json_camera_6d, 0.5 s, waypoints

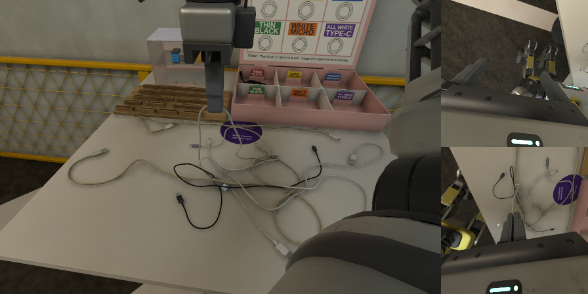R -7 -64 300, 0 75 67, 11 -66 74, 1. L -377 61 -142, 0 74 67, 77 -43 48, 110. Base. Head -40 42. Camera 363, 0 -74 -67
{"right": {"position": [-0.007, -0.064, 0.300], "rotation": [-0.994, -0.071, 0.084, 0.110, -0.661, 0.742], "gripper": 0.001}, "left": {"position": [-0.377, 0.061, -0.142], "rotation": [-0.642, -0.515, 0.568, 0.767, -0.431, 0.475], "gripper": 0.110}, "base": [0.000, 0.000, 0.000], "head": [-0.696, 0.733]}

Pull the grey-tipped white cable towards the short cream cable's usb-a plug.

{"right": {"position": [-0.015, -0.119, 0.272], "rotation": [-0.994, -0.070, 0.083, 0.109, -0.664, 0.740], "gripper": 0.000}, "left": {"position": [-0.377, 0.061, -0.142], "rotation": [-0.642, -0.515, 0.569, 0.767, -0.431, 0.475], "gripper": 0.110}, "base": [0.000, 0.000, 0.000], "head": [-0.695, 0.732]}
